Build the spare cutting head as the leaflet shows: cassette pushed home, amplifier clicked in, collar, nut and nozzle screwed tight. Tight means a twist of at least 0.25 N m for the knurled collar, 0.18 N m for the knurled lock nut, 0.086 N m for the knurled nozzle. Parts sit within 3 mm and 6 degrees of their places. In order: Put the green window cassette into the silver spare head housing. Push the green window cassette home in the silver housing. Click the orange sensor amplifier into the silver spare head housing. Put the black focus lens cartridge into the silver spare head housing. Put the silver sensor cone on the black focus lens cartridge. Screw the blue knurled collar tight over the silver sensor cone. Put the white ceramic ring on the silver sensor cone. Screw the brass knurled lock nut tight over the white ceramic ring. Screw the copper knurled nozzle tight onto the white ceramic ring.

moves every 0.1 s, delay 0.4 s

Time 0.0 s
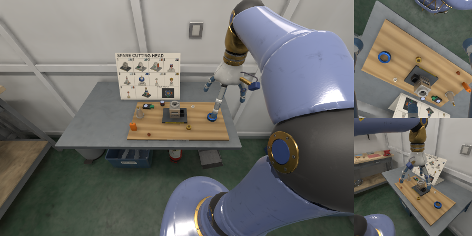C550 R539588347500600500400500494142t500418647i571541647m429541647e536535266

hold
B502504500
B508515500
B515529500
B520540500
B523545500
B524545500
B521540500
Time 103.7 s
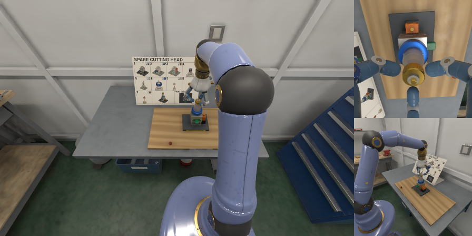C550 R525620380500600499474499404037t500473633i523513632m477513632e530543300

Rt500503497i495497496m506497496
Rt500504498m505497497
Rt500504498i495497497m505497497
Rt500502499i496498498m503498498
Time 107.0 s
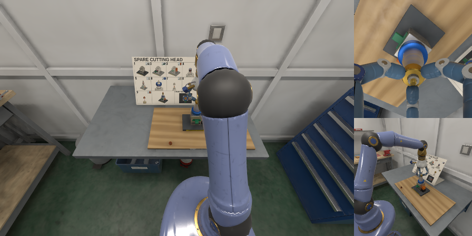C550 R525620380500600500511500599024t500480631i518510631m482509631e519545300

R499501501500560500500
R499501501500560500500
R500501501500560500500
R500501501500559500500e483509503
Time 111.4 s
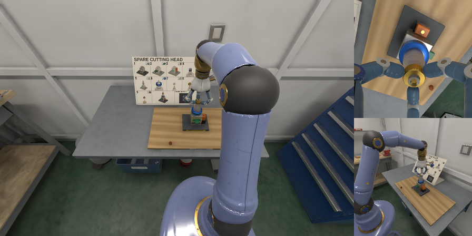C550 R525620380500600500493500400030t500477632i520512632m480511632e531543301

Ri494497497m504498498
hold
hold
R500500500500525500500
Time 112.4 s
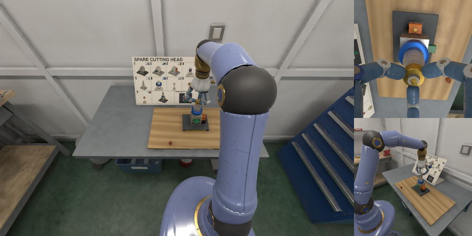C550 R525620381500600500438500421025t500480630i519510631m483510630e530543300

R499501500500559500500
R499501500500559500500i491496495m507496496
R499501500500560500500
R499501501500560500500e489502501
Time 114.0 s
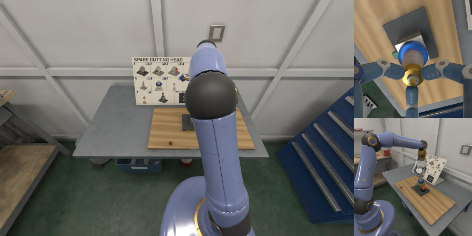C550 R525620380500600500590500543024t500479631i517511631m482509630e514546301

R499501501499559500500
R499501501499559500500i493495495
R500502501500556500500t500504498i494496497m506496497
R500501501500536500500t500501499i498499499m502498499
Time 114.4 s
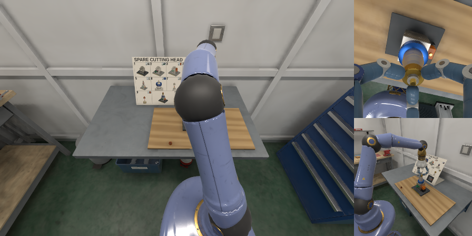C550 R525620380500600500590501456024t500480630i518510631m482510630e508549301

R500501500500511500500t500499500i500501500m499500500
R500502500500479500500t500498500i501501500
R500502500500453499500t500497500i502501500m498501500
R500501500500442500500t500497500m497502500
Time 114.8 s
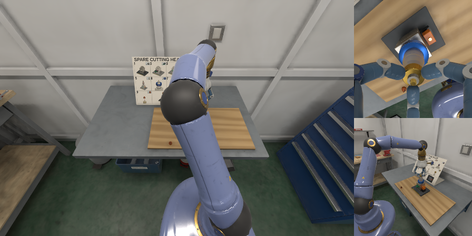C550 R525620380500600500536500407025t500480630i518510631m483510631e502552302

R500500500500440500500t500497500i503501500m497502500
R501499500500441500500e513494498
R500499500500441500500i501501500m499501500
R500500500500440500500t500498501i501501501m499501501
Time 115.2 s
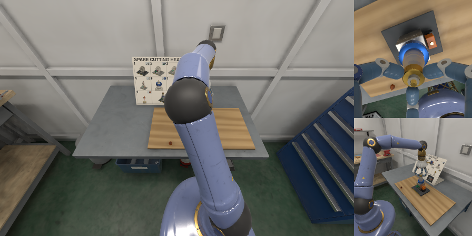C550 R525620380500600500580500439030t500477630i520512631m480511631e507549301

R500500500500440500500t500498502
R500500500500441500500i501500501m498501502
R500500500500441500500
R501499500500441501500
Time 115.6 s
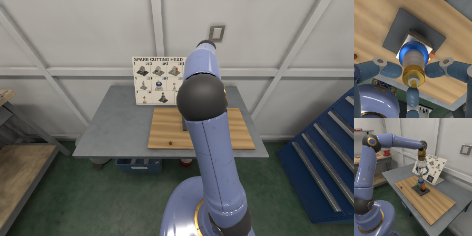C550 R525620380500600500597500525034t500475631i522513631m478512631e513547300

R501499500500441501500i501500500e508498500
R500500500500440500500
R499500500500440500500
R500499500500441500500
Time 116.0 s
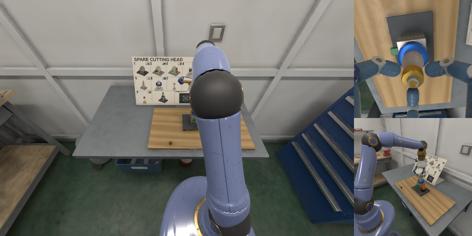C550 R525620380500600500541500591037t500473632i523513632m477513633e518545300

R500499500500441500500
R500500500500441500500
R501500500500445500500t500503500i498499500m502499500
R500500500500465500500t500509500i493496500m507496500
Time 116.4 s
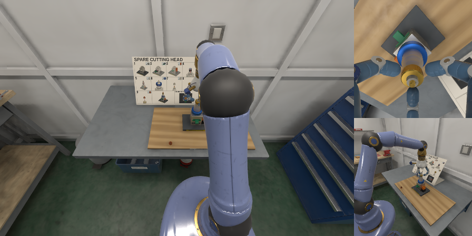C550 R525620380500600500445500583037t500473632i523513632m477513633e522544300

R500500500t500501500i499500500m501499500
Rt500503498i495498497m505497497
Rt500505496i492496495m508496494
R500500500500500500500t500510495i488493493m512493492
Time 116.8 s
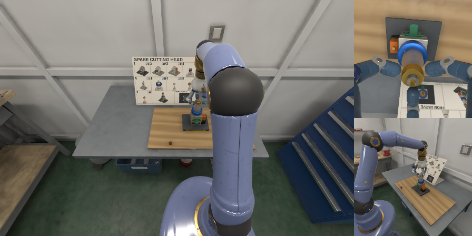C550 R525620380500600500406500535033t500476632i522512632m478512633e525544300

R500500500500504500500t500508496m510494494
R500500500500524500500t500508497m509495496
R500500500500545500500t500508496
R500500500500554500500e490501500
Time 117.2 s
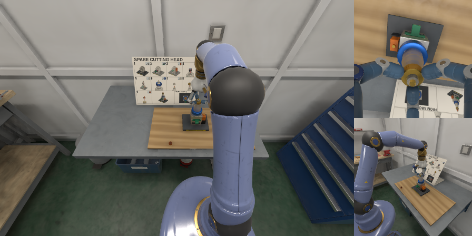C550 R525620380500600500406500533025t500479631i517511630m483510630e525544300

R500500500500556500500m509494495
R500500500500557500500
R499501500500557500500
R499501500500557500500
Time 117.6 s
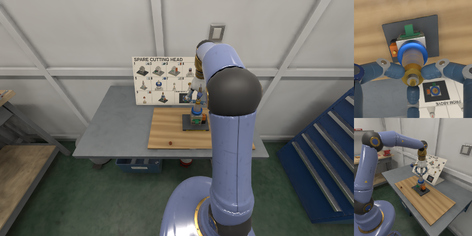C550 R525620380500600500446500584024t500479632i518510631m484510631e523544300

R499501500500556500500
R499501500500556500500e487504501
R498501500500557500500
R498500500500557500500
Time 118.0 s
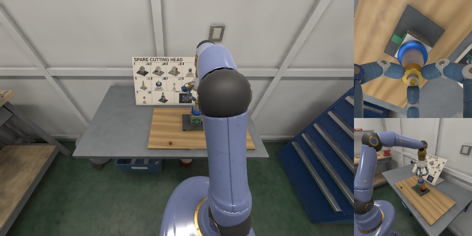C550 R525620380500600500519500598024t500479632i518510631m483510631e519545300

R499500500500556500500
R499500501500556500500
R499500501500557500500
R499500501500557500500e484507502
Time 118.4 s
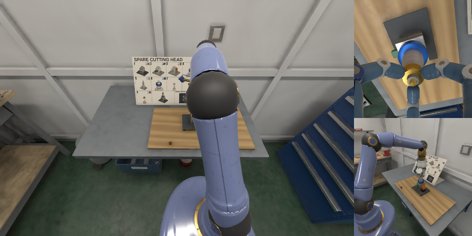C550 R525620380500600500586500551024t500479631i517510631m483510631e514546300

R499501501500556500500m508490493
R499501501500556500500
R499501501500553500500i488498494m507487493
R500502501500534500500t500506497i486500493m507487493
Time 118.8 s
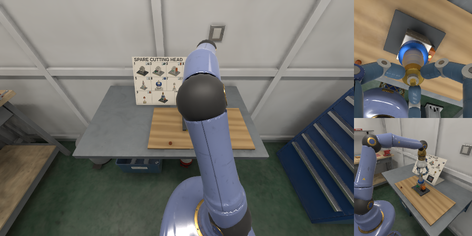C550 R525620380500600500595500468024t500480631i518508631m484513632e509548301

hold
Ri486501493m505485492
hold
Rt500505498i491498495m506490494
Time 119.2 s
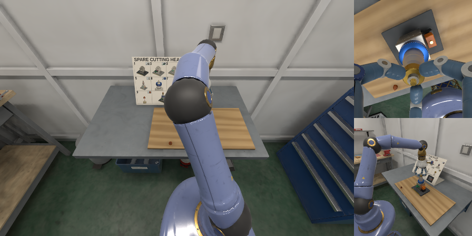C550 R525620380500600500552501415025t500480630i520506631m485515632e504551302

R499502500t500501500i496500499m502496499
Rt500499500i501500500m500500501
Rt500498500i502500500m499501500
Rt500497500i502501500m498501500
Rt500497500i502501500m497501500
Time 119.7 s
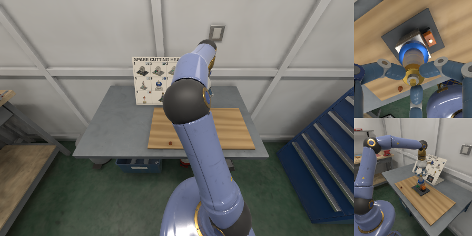C550 R525620380500600501551501414025t500480630i519507631m485515632e504551302

Rt500494501i505504501m493502500
Rt500493501i506507501m492501500
Rm493500500
Rt500497501i502504501m495499501
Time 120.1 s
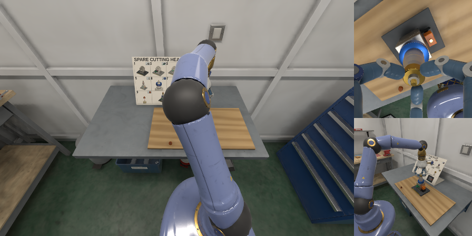C550 R525620380500600500551501414029t500478630i522508631m483516632e504551302

Rm498498501
R500499500t500499501
R500497500i499501500m499499500
R501489500
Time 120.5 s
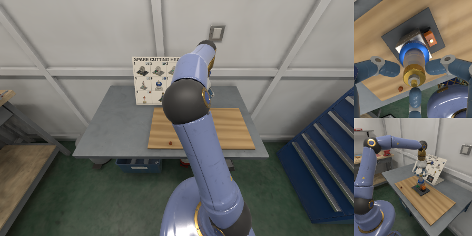C550 R525620380500600500551500414042t500471631i527514632m476517632e504551302

R500481499500498500500t500504500i497499500m503498500
R492477492500487500500t500506500i496498500m504497500
R483478484500473500500i496498500m504498500
R477486479500462500500t500504500i496498500m504498500
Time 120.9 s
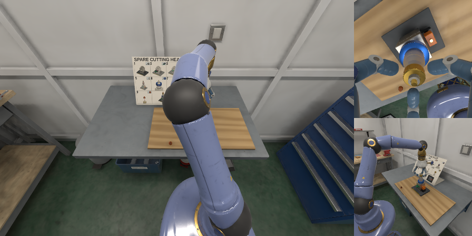C550 R525619380500600500551500414044t500470632i526515633m474515633e504551302

R476497478499456500500t500500499i498499499m502499499e508486475
R477511478499454499500t500503498i494497497m506497497e508489478
R479522479500453500500t500498500i499499500m501499500e510490481
R481529480500453500500t500502499i495497498m505497498
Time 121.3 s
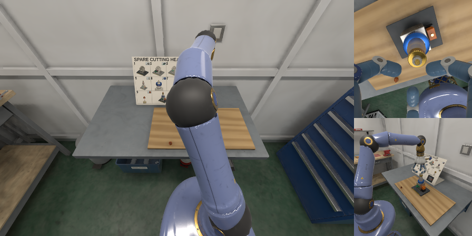C550 R519610375500600501578501438034t500476632i522513632m478513633e508545294

R482531480500453500500t500500502i501500502m498501502
R482532481500453500500t500502500i497498499m503498499
R483532481500453500500t500500501i502501501m498502501
R483533481499454500500i502501501m498501501
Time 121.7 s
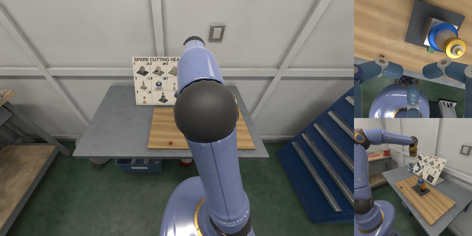C550 R510617366500600501600500495029t500476631i519511631m481511631e512541285

R482532481499454501500
R481532481500453501500
R482531481500454500500
R482529483500457500500
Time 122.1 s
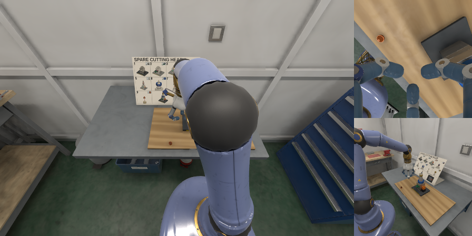C550 R503631358500600501579499561027t500478632i518510631m482510632e515540282

R484526485500461501500
R488519488500470501500
R493512492500480501500
R496506496500490500500
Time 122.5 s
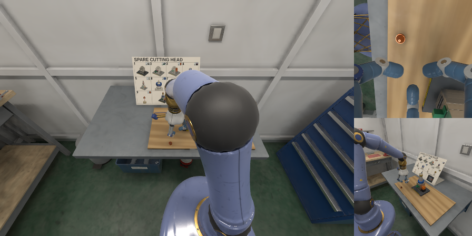C550 R495645349501600500521500598030t500477632i520511632m480511633e513540283

R499502499500497500500
hold
hold
R500507500e494503501
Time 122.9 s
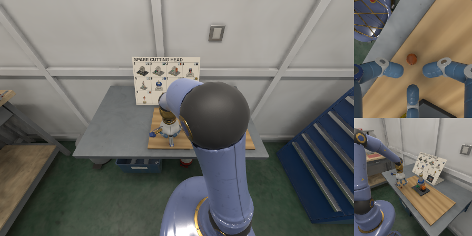C550 R490653345500600500481500598030t500477632i520511632m480511633e512541284

R500515499e490505504
R499518499
R500516499
R500513499
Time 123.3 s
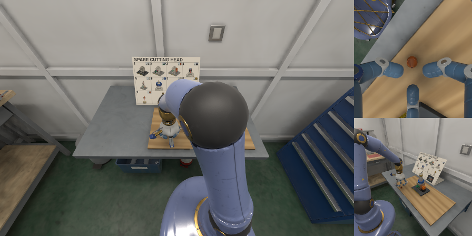C550 R490653345500600500480500598030t500477632i520511632m480511633e511541285

R500508500
R500504500
hold
hold
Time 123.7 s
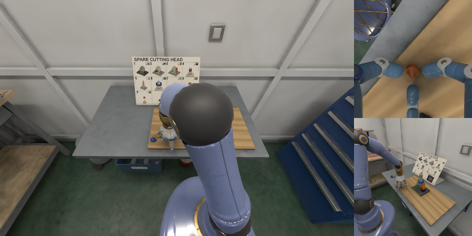C550 R490661344500600500481500598030t500477632i520511632m480511633e507543287

Rt500503500i498499500m503499500
Rt500505500i496498500m504498500
Rm504498500
Rt500504500i496498500m504497500
Rt500503500i496498500m504497500
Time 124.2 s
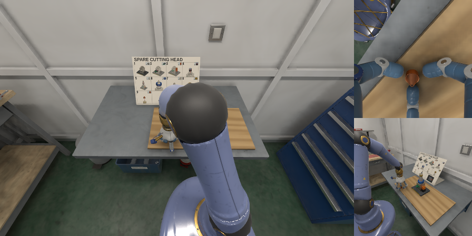C550 R490662344500600500481500598030t500477632i520511632m480511633e507544288

Rt500503500i496498500m504498500
Rt500503500i496497500m505498500
Rt500499500i498499500m501500500
Rt500501499i498498498m503498498
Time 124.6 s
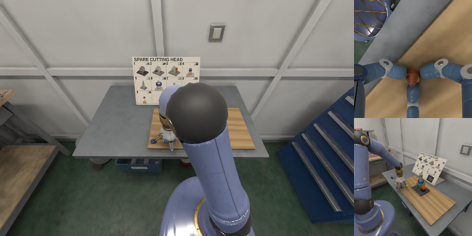C550 R490662344500600500481500598020t500483632i516509633m484509633e507544288

Rt500503498i495497496m505497496
Rt500505497i493496495m507496495
hold
hold
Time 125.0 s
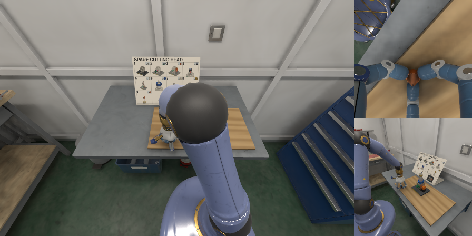C550 R490662344500600500481500598016t500483633i514508633m487507633e507543288

R501492500500499500500
R502484501500496500500
R505480505500488500500
R509478510500478500500
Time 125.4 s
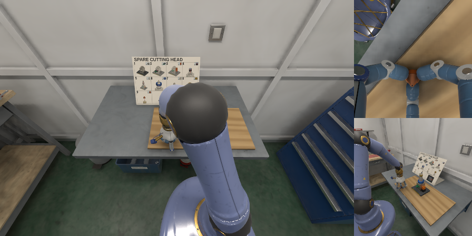C550 R490662344500600500481500598013t500485632i513507632m488507632e507544288

R515473515500465500500
R520468519500456500500
R521466520500452500500
R521466520500451499500
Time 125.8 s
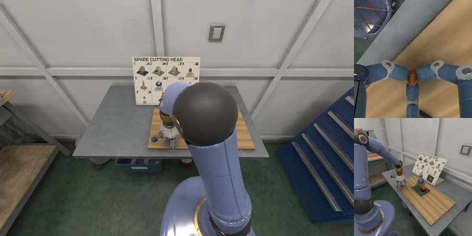C550 R492654347500600500463500593013t500485632i513507632m488506632e512541286

R520465520500450499500
R520465521500450499500
R520465522500450500500
R519464522500450500500
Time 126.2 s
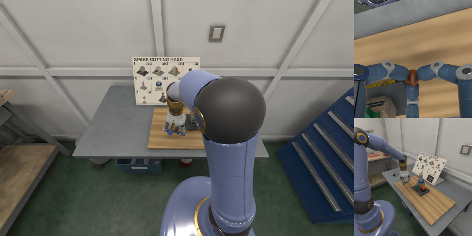C550 R500642354499600500417499555013t500485632i512507632m488506632e520539285

R520465521500451499500e502502508
R520466521500450499500e501503510
R520468521500450500500e503504513
R521473521500451500500
